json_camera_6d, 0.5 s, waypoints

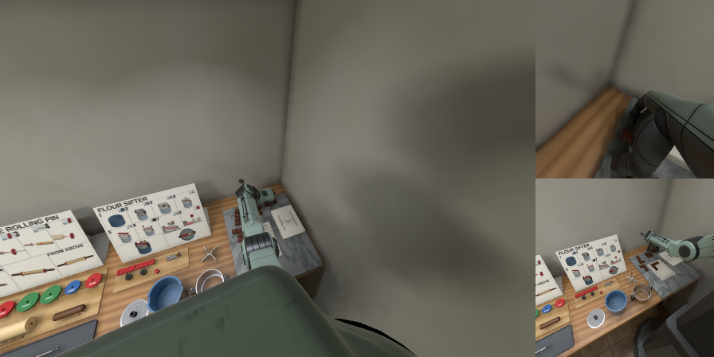R -23 131 1086, -8 49 87, 93 -28 25, 18, tips 23 31 128, 23 84 131, 8 53 86, -13 48 77. Base. Head 67 47. Camera 915, 0 -68 -74
{"arm": {"position": [-0.023, 0.131, 1.086], "rotation": [-0.365, -0.823, 0.434, 0.927, -0.279, 0.250], "gripper": 0.018, "thumb": [0.023, 0.031, 0.128], "index": [0.023, 0.084, 0.131], "middle": [0.008, 0.053, 0.086], "ring": [-0.013, 0.048, 0.077]}, "base": [0.000, 0.000, 0.000], "head": [1.176, 0.828]}

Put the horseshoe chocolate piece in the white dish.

{"arm": {"position": [-0.011, 0.128, 1.071], "rotation": [-0.810, -0.544, 0.221, 0.562, -0.611, 0.558], "gripper": 0.018, "thumb": [0.023, 0.030, 0.129], "index": [0.023, 0.083, 0.131], "middle": [0.008, 0.053, 0.089], "ring": [-0.013, 0.048, 0.079]}, "base": [0.000, 0.000, 0.000], "head": [1.174, 0.828]}
